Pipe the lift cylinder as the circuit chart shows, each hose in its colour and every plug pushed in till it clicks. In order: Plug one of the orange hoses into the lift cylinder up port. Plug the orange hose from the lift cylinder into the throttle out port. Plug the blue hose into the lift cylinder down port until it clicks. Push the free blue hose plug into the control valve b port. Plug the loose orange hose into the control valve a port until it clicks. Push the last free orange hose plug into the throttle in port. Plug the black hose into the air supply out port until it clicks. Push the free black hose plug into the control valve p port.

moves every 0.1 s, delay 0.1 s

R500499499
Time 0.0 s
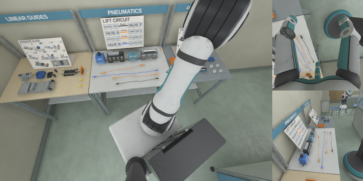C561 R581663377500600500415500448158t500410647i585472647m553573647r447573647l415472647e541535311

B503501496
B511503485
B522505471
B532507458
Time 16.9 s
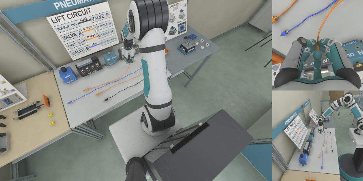C561 R485671416498599514430489570018t500481646i518495646m508508645r512483593l491495645e509545331

R500507511500478500500
R495509516500483500500
R491511519500488500500
R489511520501493500500
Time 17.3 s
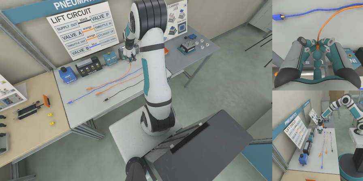C561 R484674420494599512411489544018t500481646i518495646m508508645r512483593l491495645e509548336

R489510519
R491506516
R493503513
R495500508
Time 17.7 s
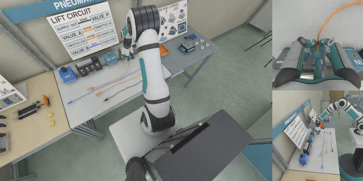C561 R480679428493599512408489538018t500481646i518495646m508508645r512483593l491495645e506555343

R497499504
R499499502
R501499500500499500500
R501499499
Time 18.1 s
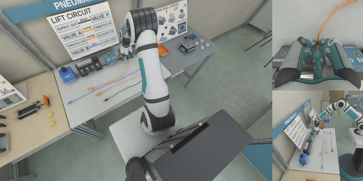C561 R478679432493599512408489538018t500481646i518495646m508508645r512483593l491495645e505557344

hold
Rt500501500m491492494l510505494
Rm490491492l513508490
Ri499499500
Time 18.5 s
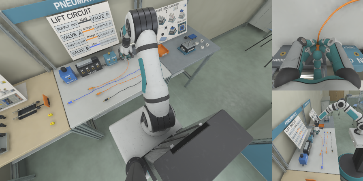C561 R478679432493599512408489538018t500481646i518495646m508508645r512483593l491495646e505557344

Ri499500500
Rl512507491
hold
hold
hold
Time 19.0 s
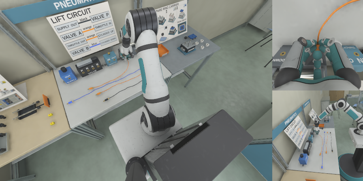C561 R478679432493599512408489538018t500482646i518494647m508508645r512483593l491495645e505557344

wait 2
R500499501
R499499502
R498499502
R497499503
R497499505
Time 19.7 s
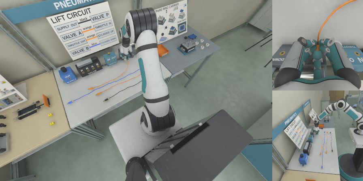C561 R477679432493599512408489538018t500482646i518494647m508508645r512483593l491495645e505558345

R497498505
R498498503
R499499502
hold
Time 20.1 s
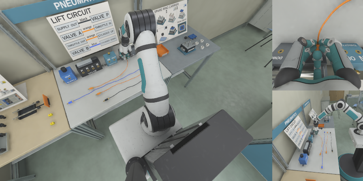C561 R476679434493599512408489538018t500482647i518494647m508507645r512483593l492494645e504560346

hold
hold
R499498501
R499498503
